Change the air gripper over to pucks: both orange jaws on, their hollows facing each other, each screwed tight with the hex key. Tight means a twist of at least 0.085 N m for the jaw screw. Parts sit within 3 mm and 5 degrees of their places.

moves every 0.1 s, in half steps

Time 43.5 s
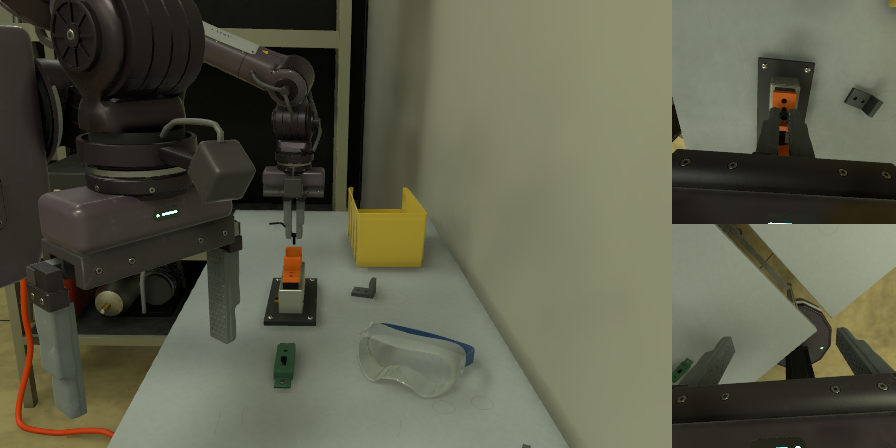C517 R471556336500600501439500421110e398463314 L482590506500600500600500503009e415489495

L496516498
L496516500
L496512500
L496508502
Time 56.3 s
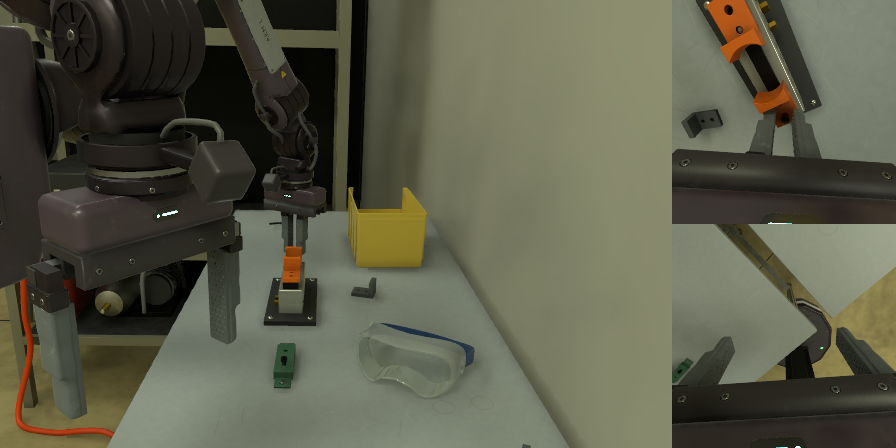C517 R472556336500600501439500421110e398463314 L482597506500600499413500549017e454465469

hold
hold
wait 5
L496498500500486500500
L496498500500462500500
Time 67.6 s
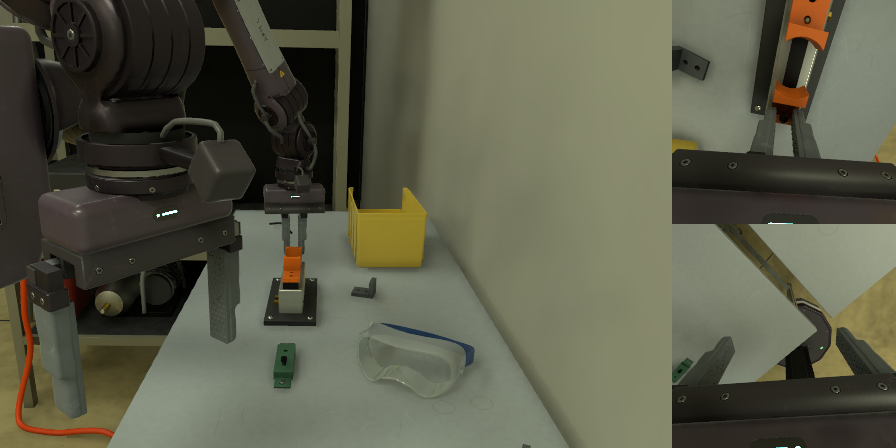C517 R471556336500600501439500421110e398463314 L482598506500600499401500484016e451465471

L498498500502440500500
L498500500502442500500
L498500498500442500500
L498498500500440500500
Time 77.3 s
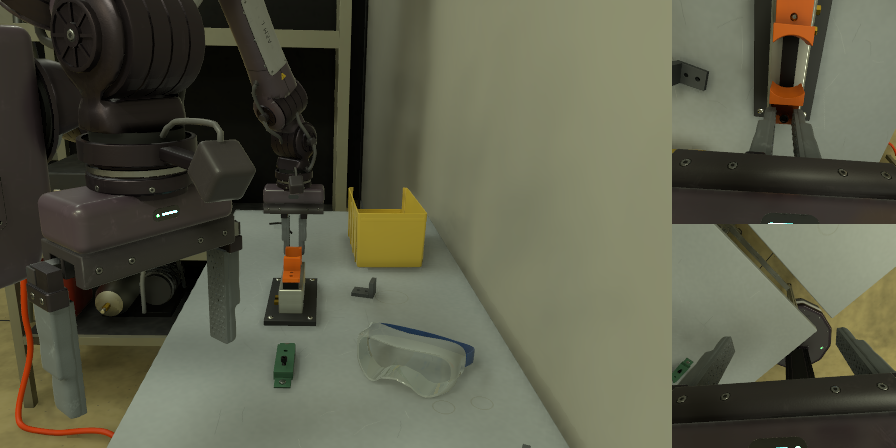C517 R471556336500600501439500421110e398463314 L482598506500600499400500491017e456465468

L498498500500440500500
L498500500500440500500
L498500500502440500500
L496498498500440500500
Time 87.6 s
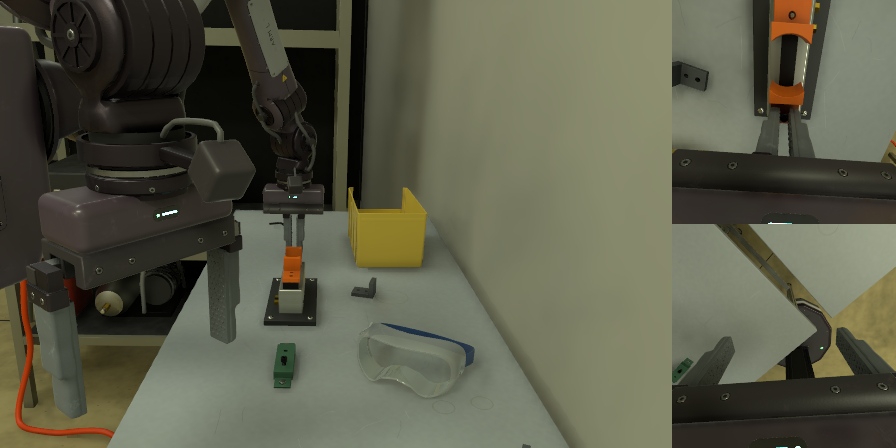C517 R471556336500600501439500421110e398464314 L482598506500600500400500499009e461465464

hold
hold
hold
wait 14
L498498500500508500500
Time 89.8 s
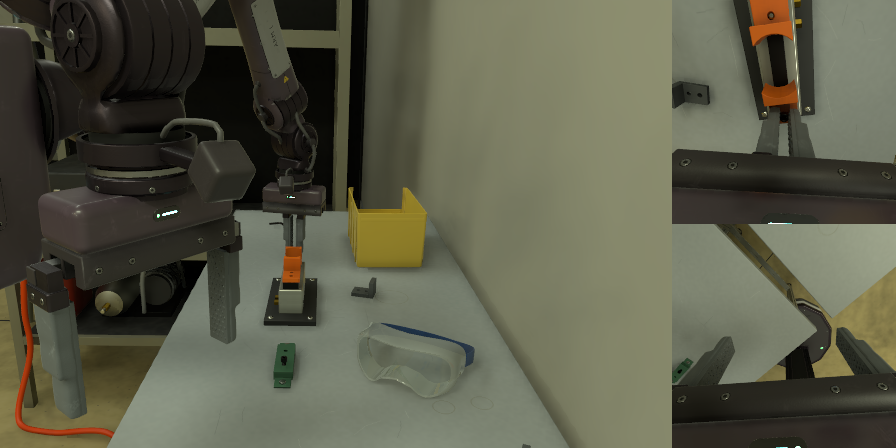C517 R472556336500600501439500421110e398464314 L482598506500600500402500521009e463466463

L498498498500530500500
L496498500500530498500
L496498498500530498500
L496498500500528500500
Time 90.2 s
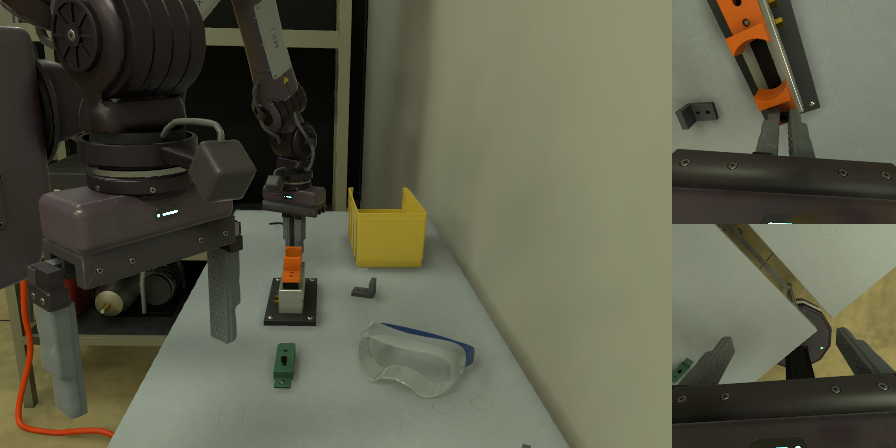C517 R472556336500600501439500421110e398464314 L482598507501600500410500543009e465466461

L496498500500522502500
hold
L496498500500502500500
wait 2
L496498500500500500507
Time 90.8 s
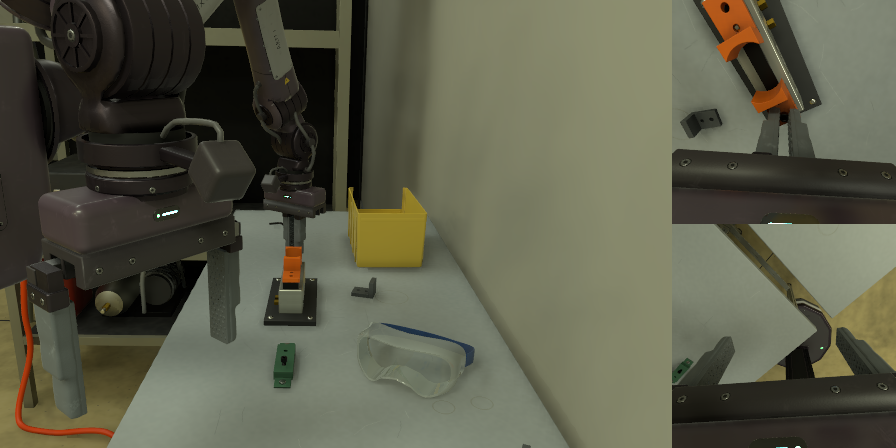C517 R472556336500600501439500421110e398464314 L482598507500600500413500549009e466467461

hold
hold
hold
hold
hold
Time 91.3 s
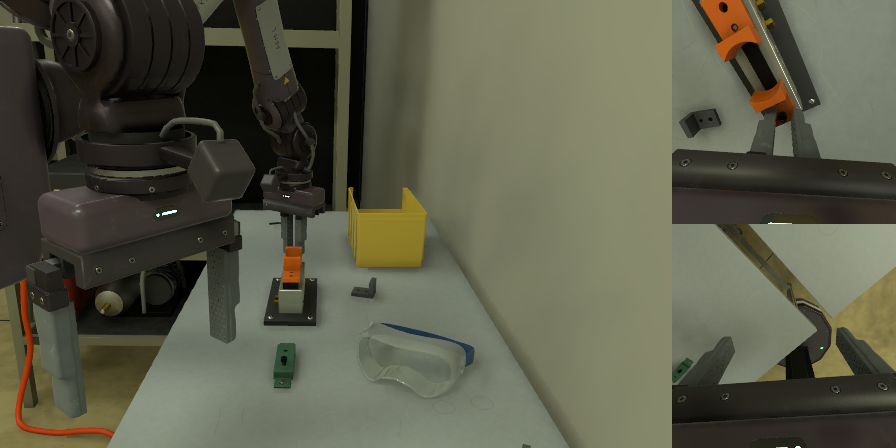C517 R472556336500600501439500421110e398464314 L482598507500600500413500549016e466467461

hold
hold
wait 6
L498498500500486500500
L498498500500462500500
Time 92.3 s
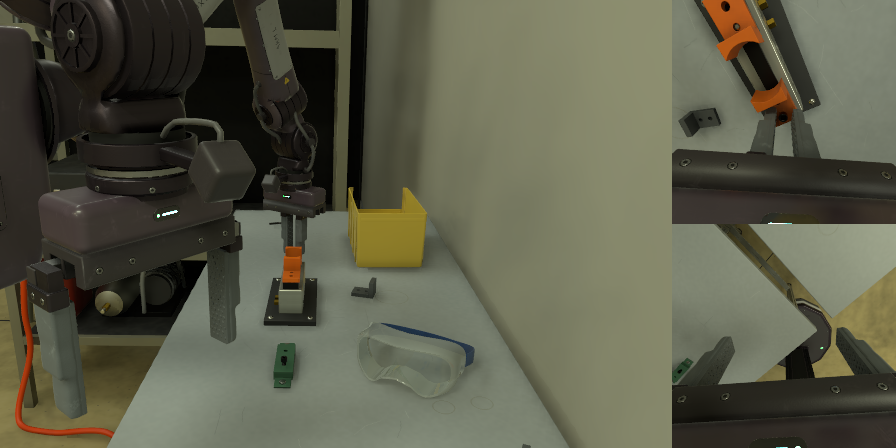C517 R472556336500600501439500421110e398464314 L482598507500600500411500546016e465467461

L498498498500446500500
L498498498500440498500
L498498500500440498500
L496498500500440500500
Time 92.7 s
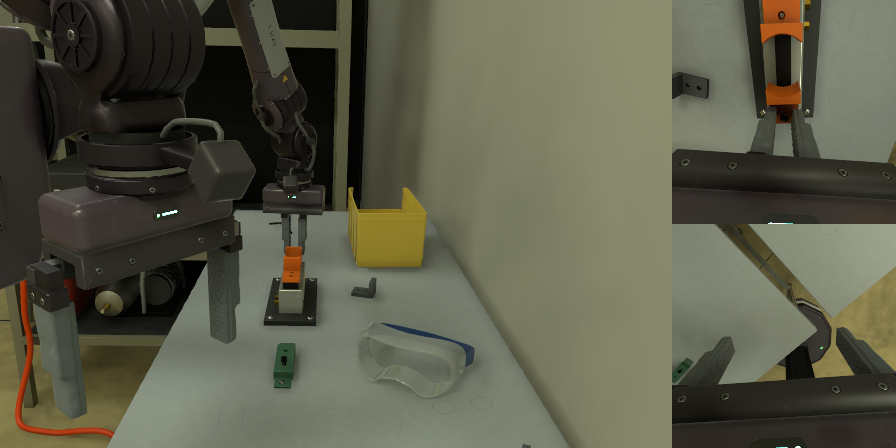C517 R471556336500600501439500421110e398464314 L482598506500600500400500503016e461466464

L498498500500440500500
L498498500500440500500
L498498500500440500500
L496498500500440500500
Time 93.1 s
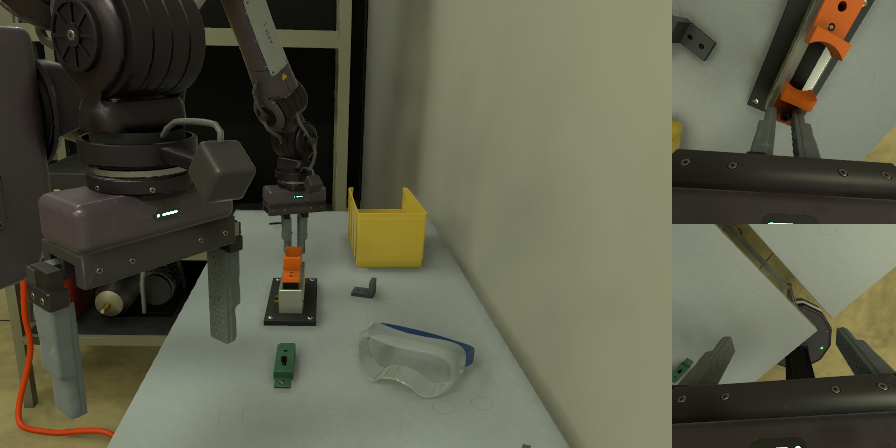C517 R472556336500600501439500421110e398464314 L482598506500600500409500458016e457465467

L496500500500440500500
L496500500500440500500
L498498500500440500500
L498498498500440500500
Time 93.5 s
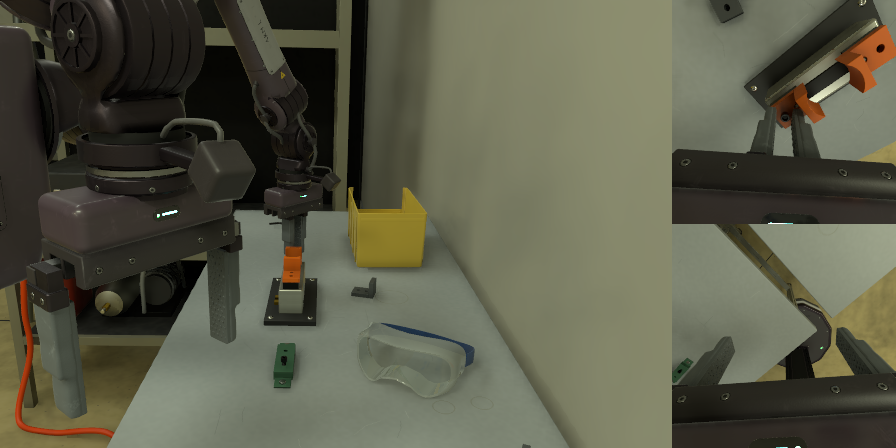C517 R472556336500600501439500421110e398464314 L482598507500600500438500421016e453465470

L498498498500442500500
L498498498500442500500
L498498500502440500500
L498498500502440500500
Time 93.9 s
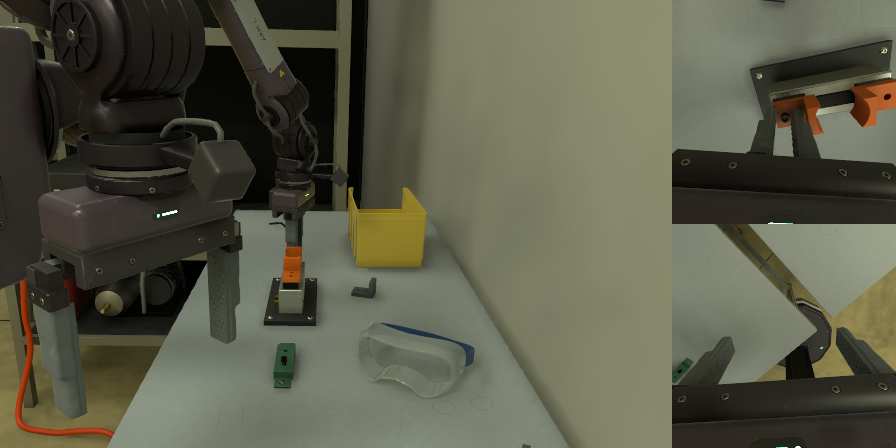C517 R472556336500600501439500421110e398464314 L483598507500600500480500402016e449465473

L498498498500440498500
L498498498500440498500
L496498500500440500500
L496498500500442500500
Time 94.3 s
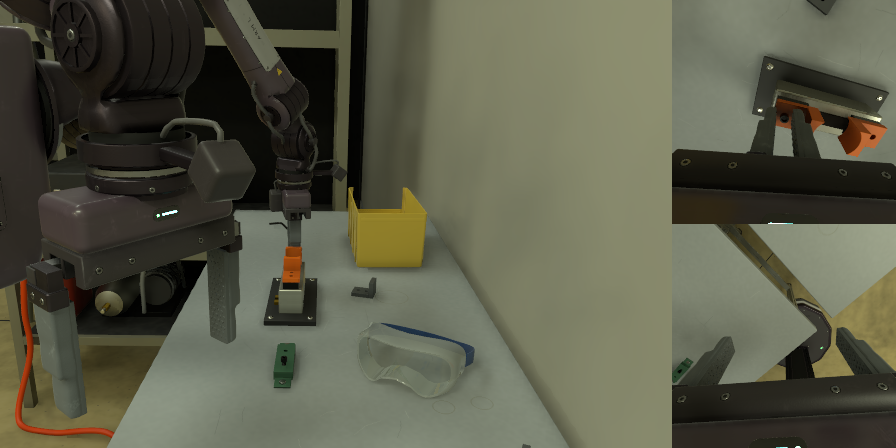C517 R471556336500600501439500421110e398464314 L483598507500600500526500404016e444466476

L498498500500442500500
L498498500500440500500
L496498500500440500500
L496498500500440500500
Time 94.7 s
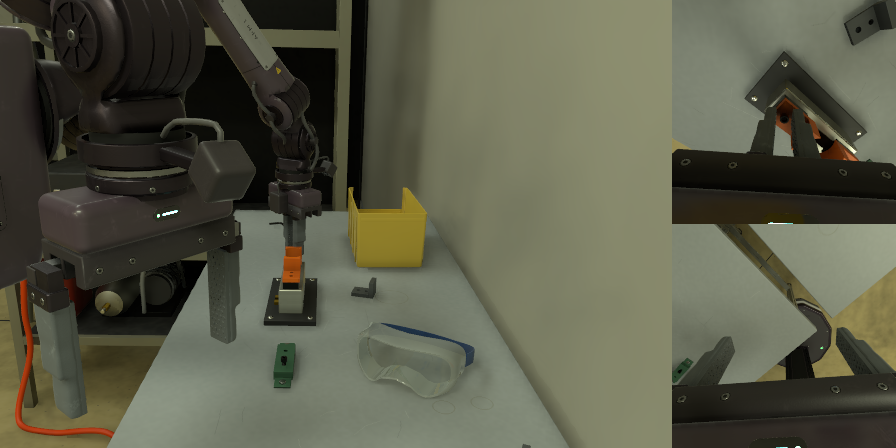C517 R472556336500600501439500421110e398464314 L483598507500600500562500422016e440468479

L498498500500440500500
L498498500500454500500
L498500498500480500500
hold
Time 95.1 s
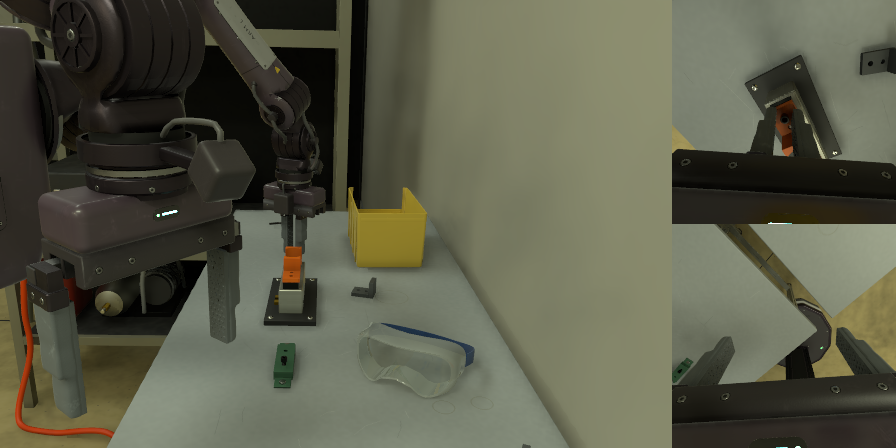C517 R471556336500600501439500421110e398464314 L482598507500600500587500451016e438469481

hold
L496498500
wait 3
L498498500500500500497
hold
hold
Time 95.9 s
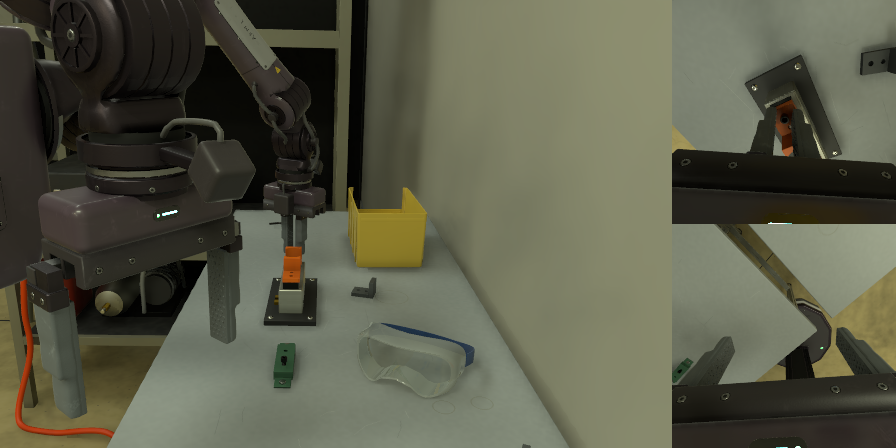C517 R472556336500600501439500421110e398464314 L482598507500600500587500450016e438469481

hold
L496498500500500498497
hold
L496498500500500500497
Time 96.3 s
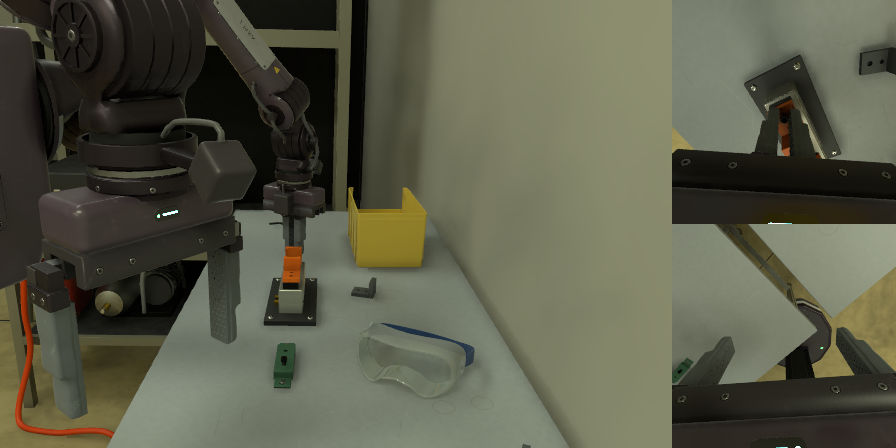C517 R472556336500600501439500421110e398464314 L483598507501600500587499450010e437469481

hold
hold
L496498500
hold
hold
hold
hold
hold
L498498500
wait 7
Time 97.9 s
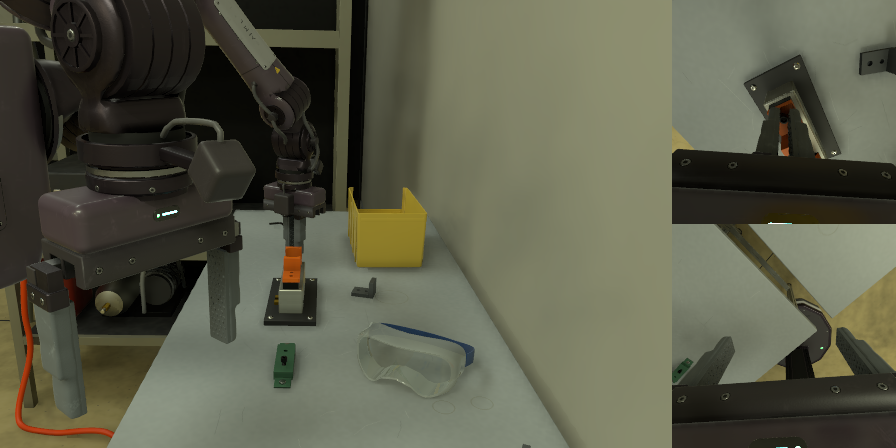C517 R472556336500600501439500421110e398464314 L483598507500600500587500450009e438469481

L498498500500518500500
L498498500500548500500
L496498500502570500500
L496498498502578500500
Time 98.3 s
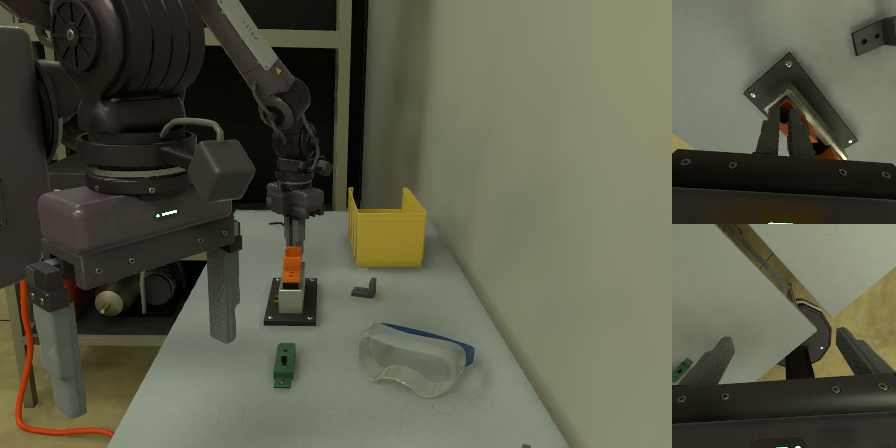C517 R471556336500600501439500421110e398464314 L483598507500600500567500425009e441468479

L496498498500578500500
L496498498500576500500
L496498500500576500500
L496498500500578500500
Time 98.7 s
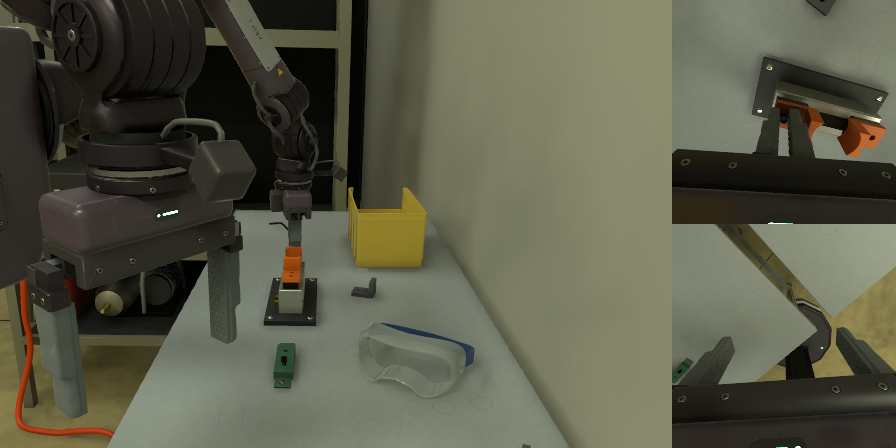C517 R472556336500600501439500421110e398464314 L483598507501600500513500401009e446466475

L496498500500578500500
L496498498500576500500
L498498498500576500500
L496498498500578500500
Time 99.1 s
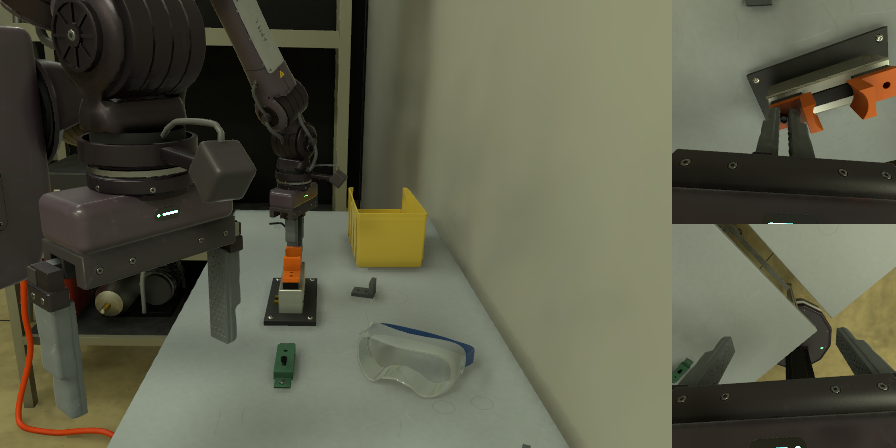C517 R472556336500600501439500421110e398464314 L483598506501600500455500411009e451465471

L498498498502578500500
L498498498502576500500
L498498500500576500500
L498498500500578500500
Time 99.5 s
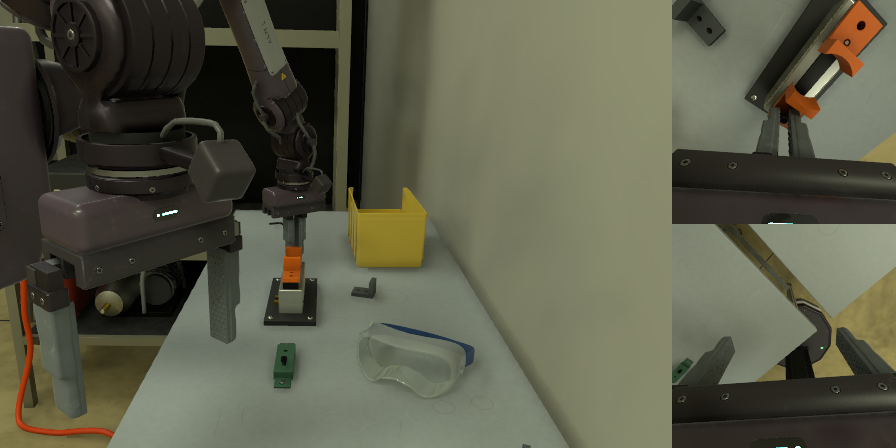C517 R471556336500600501439500421110e398464314 L482598506500600500413500451009e457465466

L496498500500578500500
L496498500500578500500
L496498500500576500500
L498498500500576500500
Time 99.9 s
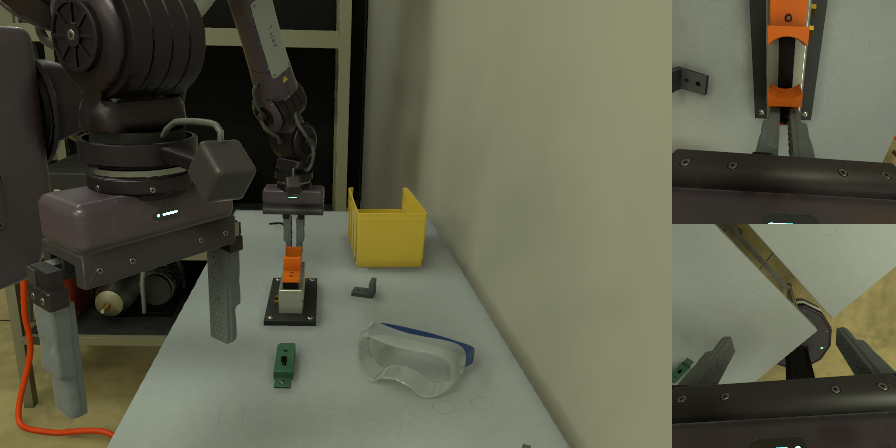C517 R472556336500600501439500421110e398464314 L482598506500600500400501509009e463466463

L498498500502578500500
L498498500502560500500
L498498500500528500500
hold
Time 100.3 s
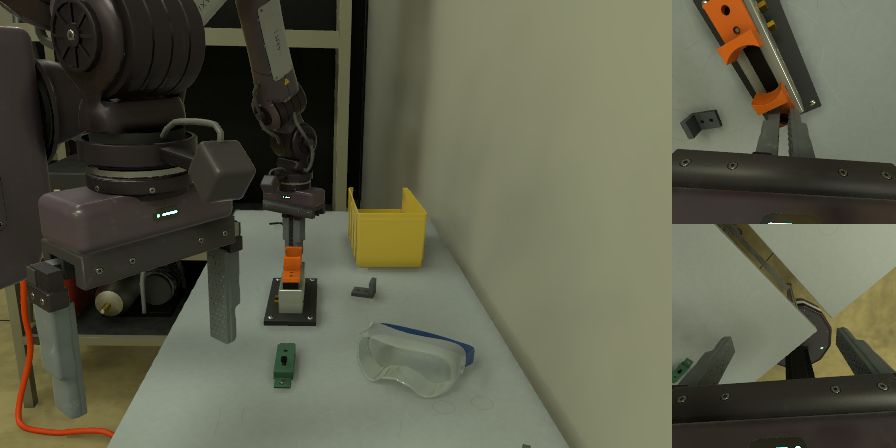C517 R472556336500600501439500421110e398464314 L482598506500600500413500550009e467467460

hold
L498498500500500500508
hold
hold
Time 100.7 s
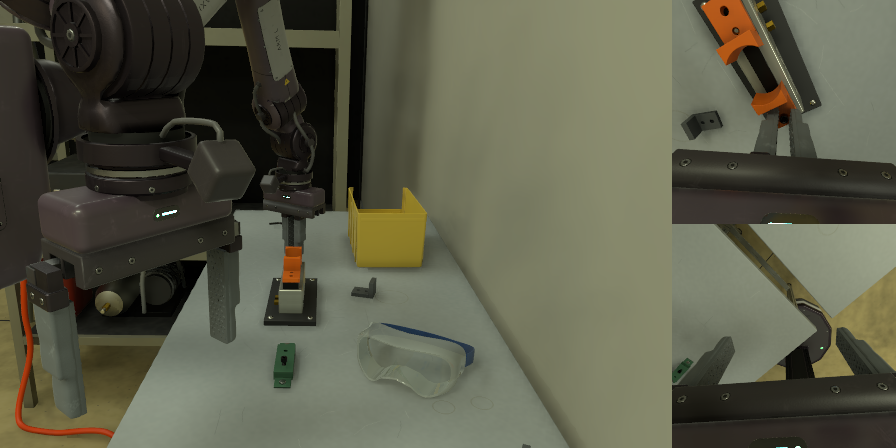C517 R471556336500600501439500421110e398464314 L482598506500600500413500550011e467467460

hold
hold
hold
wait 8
L496498500500486500500
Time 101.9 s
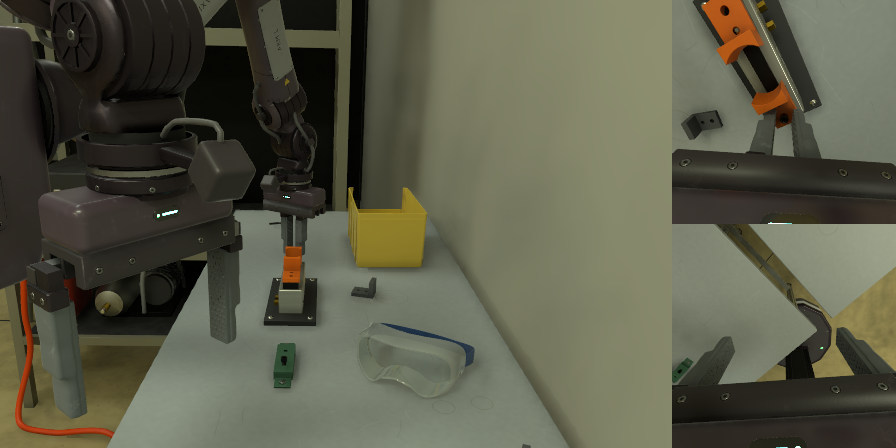C517 R472556336500600501439500421110e398464314 L482598506500600500413500550017e467467460

L496498500500462500500
L498498500500446500500
L498498500500440498500
L498498500500440498500
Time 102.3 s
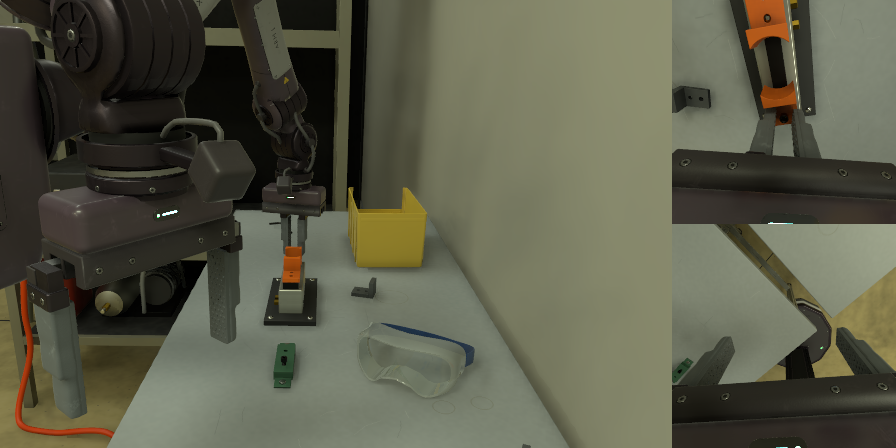C517 R472556336500600501439500421110e398464314 L482598506501600500401501515017e464466462

L496498500500440500500
L496498500500440500500
L498498498500440500500
L498498500500440500500
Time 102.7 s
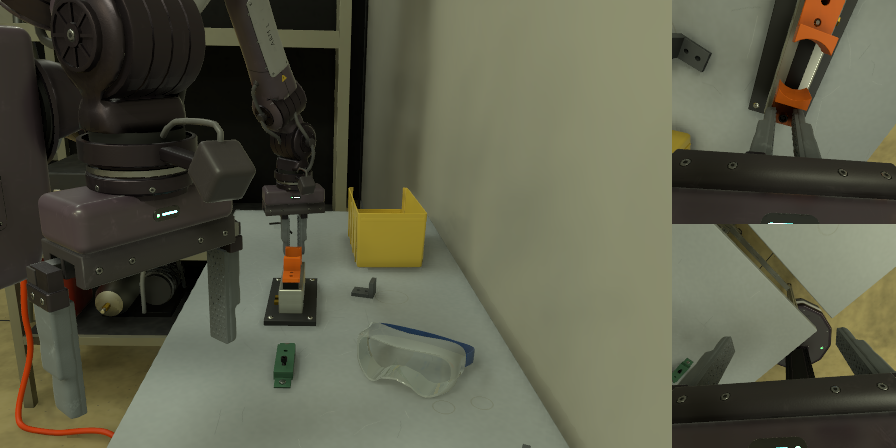C517 R472556336500600501439500421110e398464314 L482598506501600500405500469017e460465465

L498498500500440500500
L498498500500440500500
L498500500500440500500
L498500500500440500500
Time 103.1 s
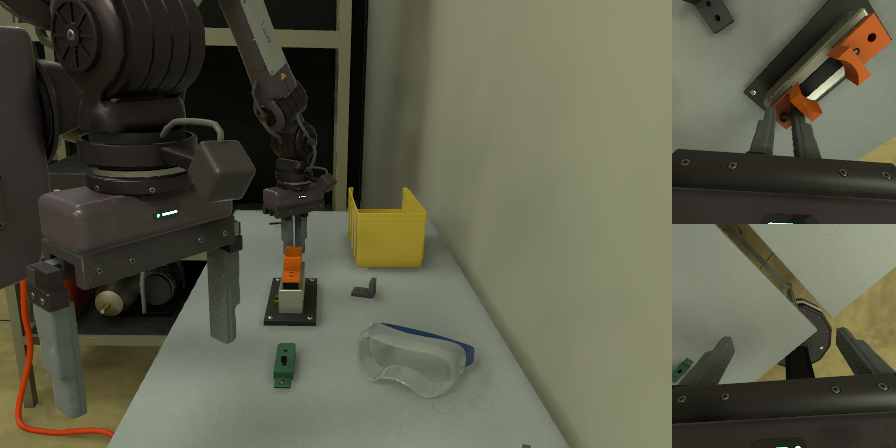C517 R472556336500600501439500421110e398464314 L482598506500600500425500434017e455465468

L496498498500442500500
L496498498500442500500
L498498500500440500500
L498498500502440500500
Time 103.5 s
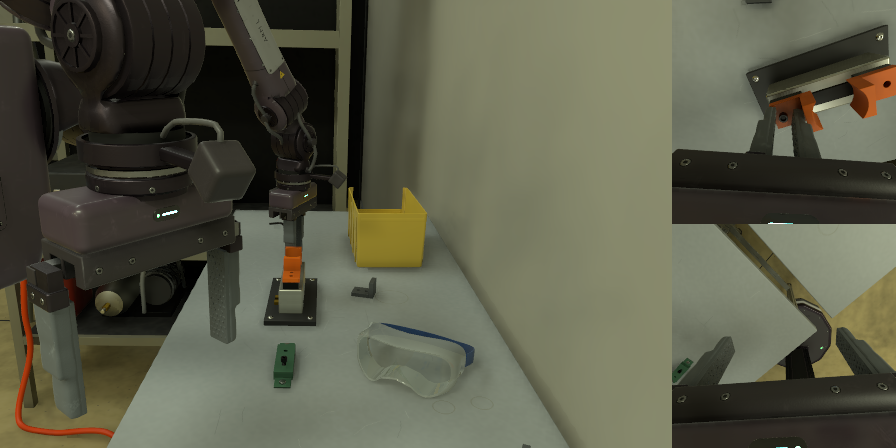C517 R471556336500600501439500421110e398464314 L482598506500600500468500405017e451465471

L498498500502440500500
L498498500500440498500
L498498500500440498500
L498498500500440500500
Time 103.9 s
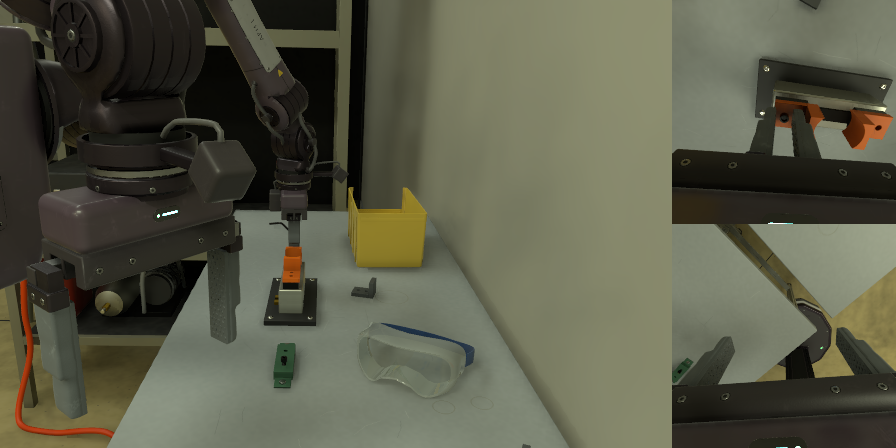C517 R472556336500600501439500421110e398464314 L483598507501600501514500401017e447466474

L498498500500440500500
L498498498500440500500
L496498500500440500500
L496498500500442500500
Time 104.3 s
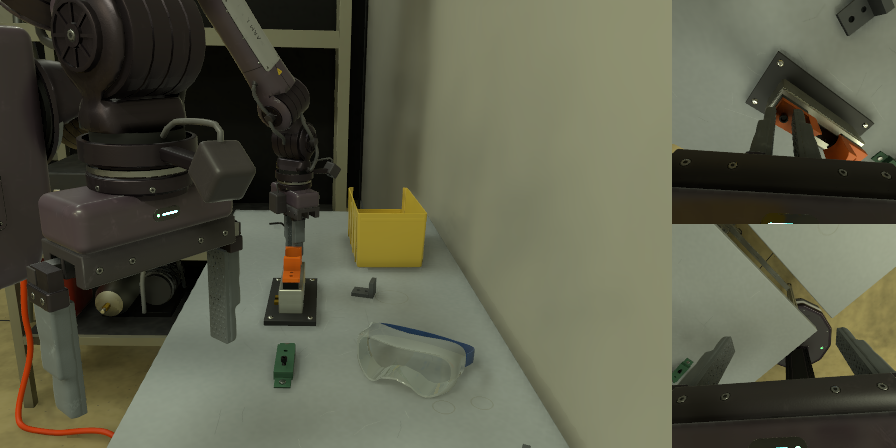C517 R472556336500600501439500421110e398464314 L483598507500600500557500418017e443467477

L498498500500442500500
L498498498500440500500
L498500498500454500500
L498500500500480500500
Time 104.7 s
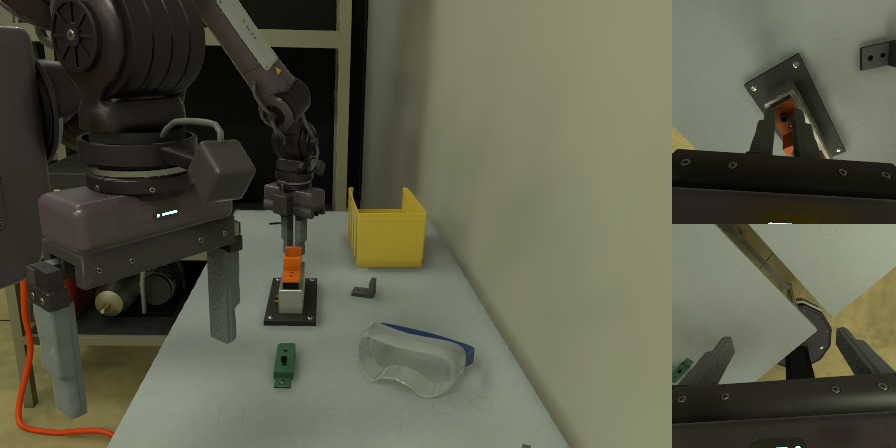C517 R471556336500600501439500421110e398464314 L482598507500600500586500448017e439468480

L498498500
L496498498500500500500
hold
L498498500
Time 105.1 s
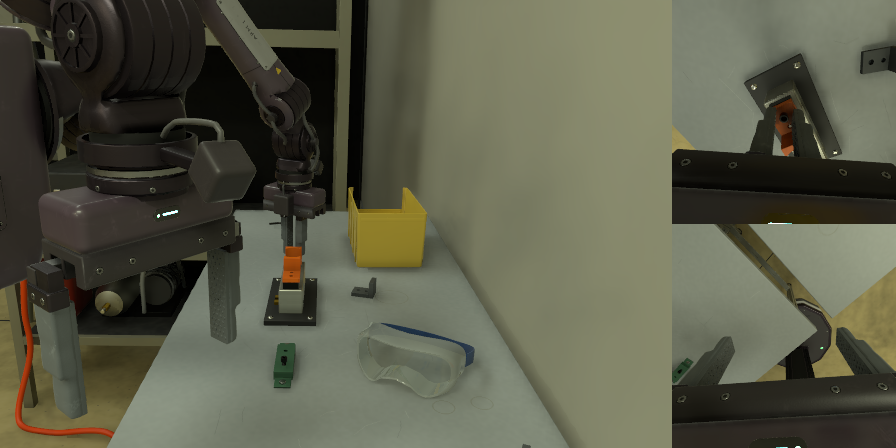C517 R472556336500600501439500421110e398464314 L482598507500600500587500450017e439468480

hold
hold
hold
L496498500500500500497
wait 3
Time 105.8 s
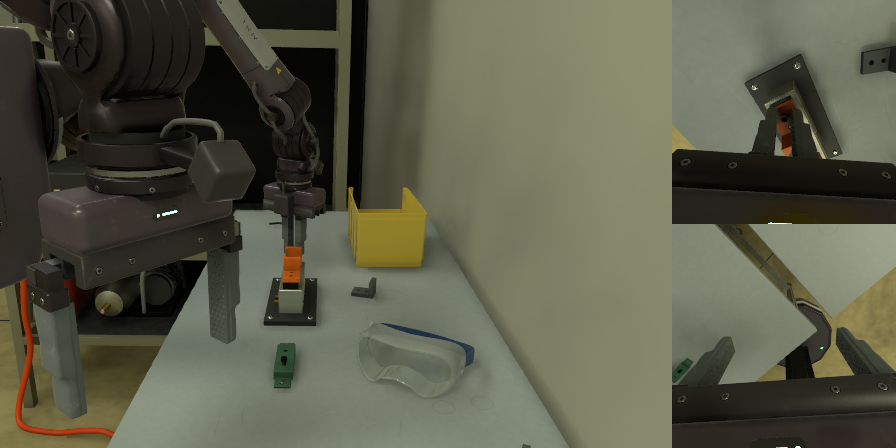C517 R471556336500600501439500421110e398464314 L482598507500600500587500450014e439468480

L498498498500500498497
hold
L498498500500500500497
hold
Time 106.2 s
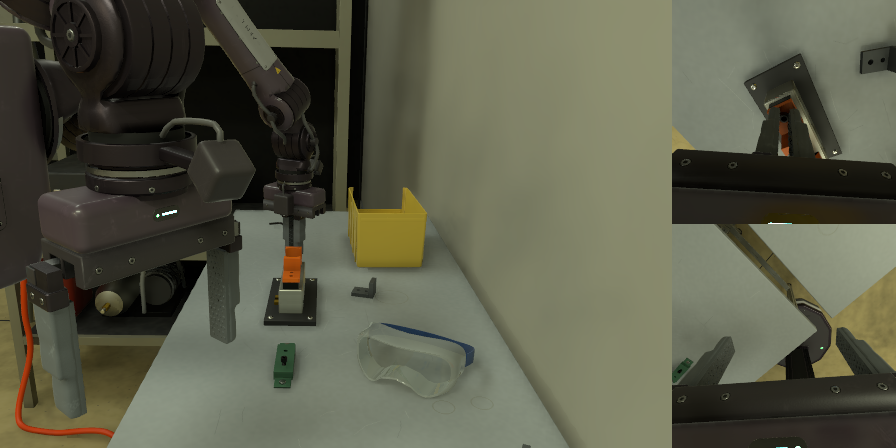C517 R471556336500600501439500421110e398464314 L482598507500600500587500450009e439468480

hold
hold
hold
hold
L498498500
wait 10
L498498500500518500500
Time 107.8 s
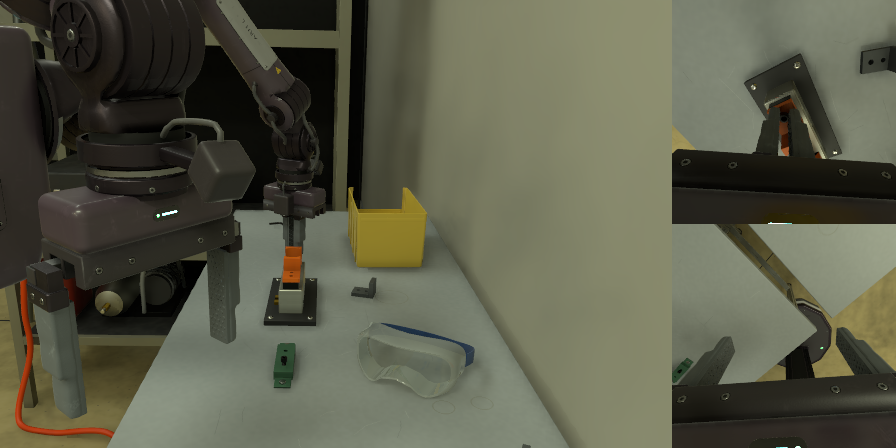C517 R471556336500600501439500421110e398464314 L482598507500600500587500450009e439468480

L496498500502550500500
L498498500502570498500
L498498500500576500500
L498498500500578500500
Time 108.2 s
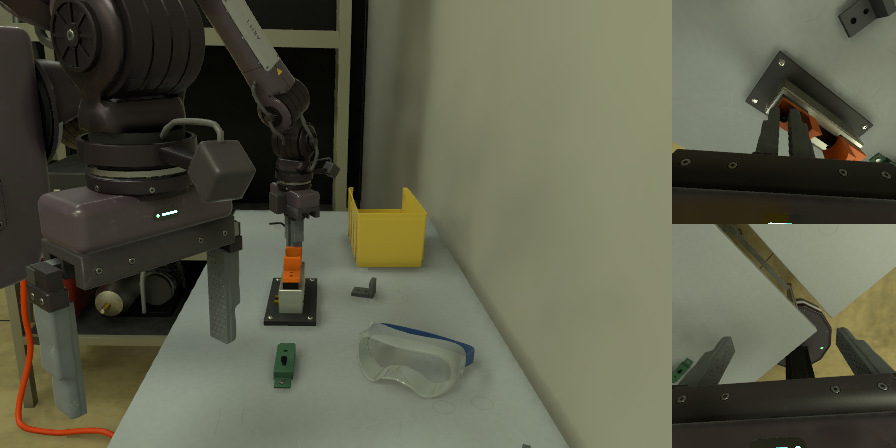C517 R471556336500600501439500421110e398464314 L483598507500600501548500412009e443467477

L496498500500578500500
L496498500500578500500
L496498500500578500500
L498498500500576500500
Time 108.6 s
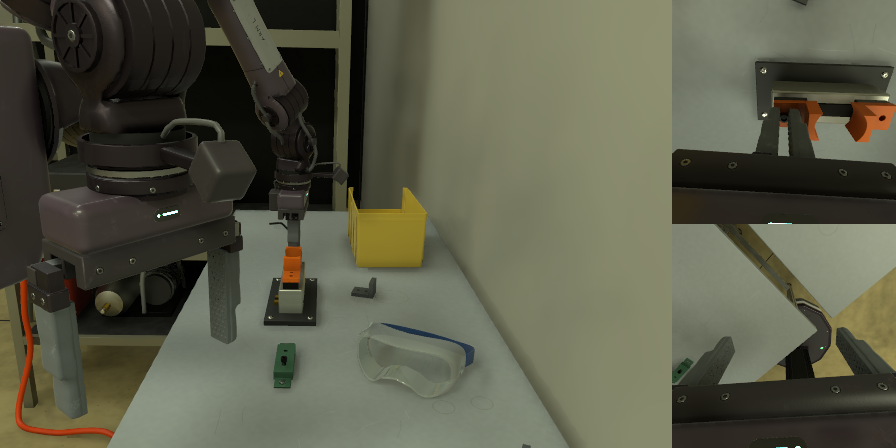C517 R472556336500600501439500421110e398464314 L482598506500600500490500401009e449465473

L498498500500576500500
L498498500500578500500
L496498500500578500500
L496498500500576500500
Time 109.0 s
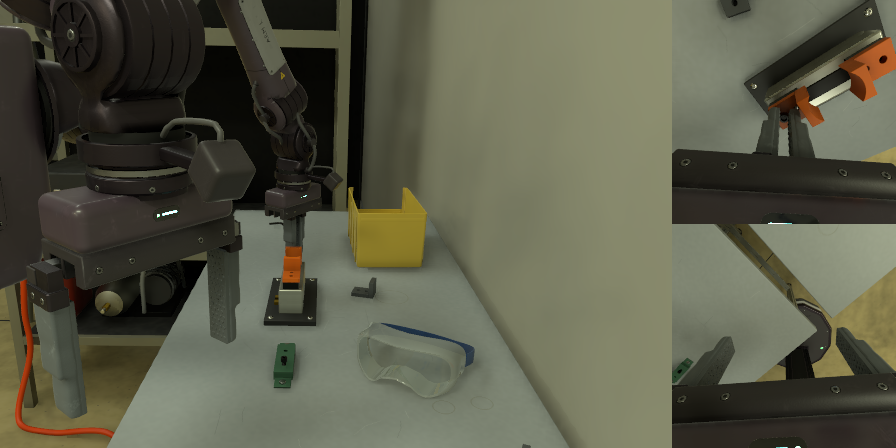C517 R472556336500600501439500421110e398464314 L482598506500600500435500424009e455465469

L496498500500576500500
L498498500500578500500
L498498500500578500500
L498498498502576500500
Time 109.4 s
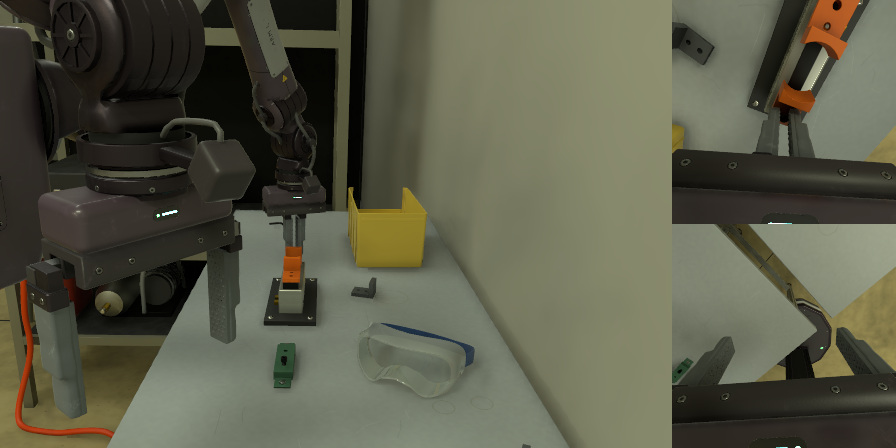C517 R471556336500600501439500421110e398464314 L482598506500600500404500473009e460466465

L498498500502576500500
L496498500500578500500
L496498500500578500500
L496498498500576500500
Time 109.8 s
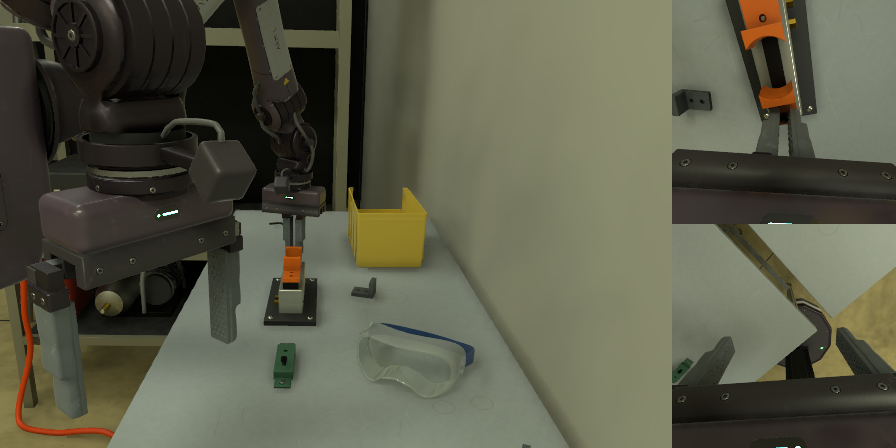C517 R472556336500600501439500421110e398464314 L482598506501600500403501525009e466467461

L498498498500558500500
L496498498500528500500
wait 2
L498498500500500500507
hold
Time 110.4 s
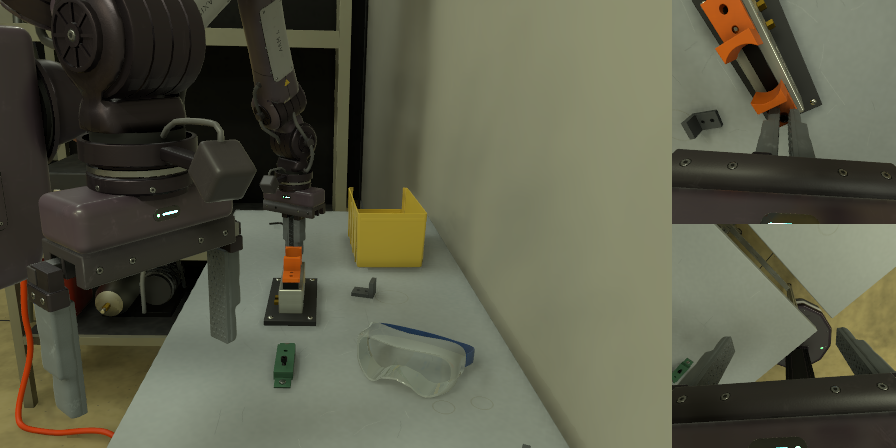C517 R472556336500600501439500421110e398464314 L482598506501600500414501550009e469468459

hold
hold
hold
hold
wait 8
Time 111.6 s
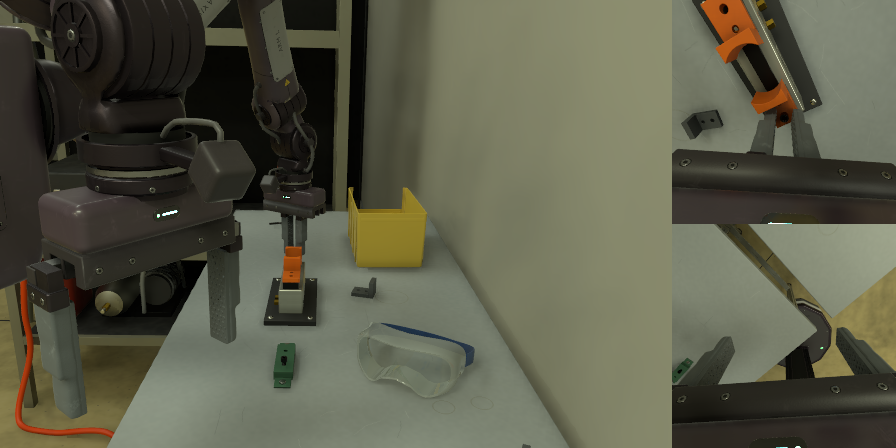C517 R472556336500600501439500421110e398464314 L482598506501600500414501550016e469468459

L496498498500486500500
L496498498500462500500
L498498500500446498500
L498498500500440498500
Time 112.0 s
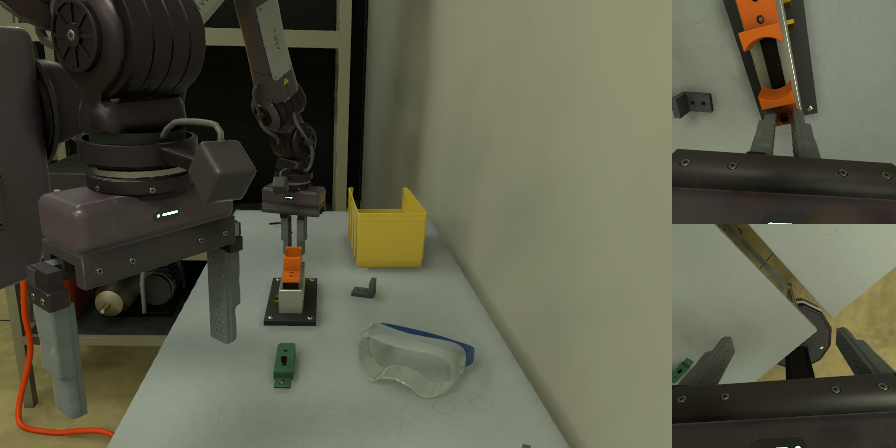C517 R472556336500600501439500421110e398464314 L482598506501600500402501522016e466467461

L498498500500440500500
L498498500500440500500
L498498500500440500500
L496498498500440500500
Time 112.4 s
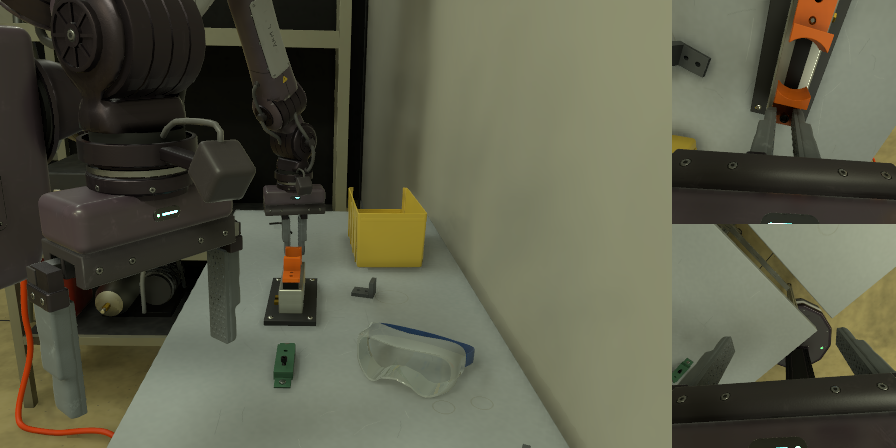C517 R472556336500600501439500421110e398464314 L482598506501600500403501475016e462466463

L498498500500440500500
L498498500500440500500
L496498500500440500500
L496498498500440500500
